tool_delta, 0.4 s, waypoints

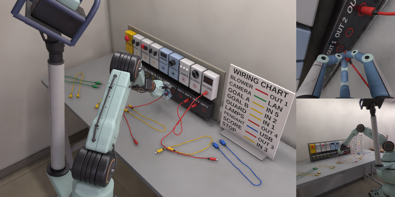R 101 963 1376, 60 61 51, -47 79 -39, 4, tips 0 -8 143, 11 2 144, -11 2 144. Base. Camera 1044, 0 59 81, 100 1 0

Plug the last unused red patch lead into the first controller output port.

R501491502504499500496t500502499i487498494m513497493 B500500500
